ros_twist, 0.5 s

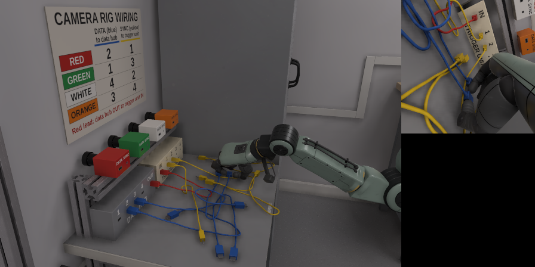R 642 135 5, 32 -44 -84, 93 34 17, 6, tips 23 40 127, 23 78 131, 8 52 89, -13 49 79. Camera 196 963 512, 53 -77 -36, -83 -56 0

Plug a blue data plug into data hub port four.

twist: {linear: {x: -0.007, y: 0.004, z: -0.003}, angular: {x: -0.06, y: 0.15, z: 0.00}}
gripper: {position: 0.015}
thumb: {thumb_x: 0.001, thumb_y: -0.008, thumb_z: 0.003}
index: {index_x: 0.000, index_y: 0.000, index_z: -0.002}
middle: {middle_x: 0.000, middle_y: 0.000, middle_z: 0.000}
ring: {ring_x: 0.000, ring_y: 0.000, ring_z: 0.000}
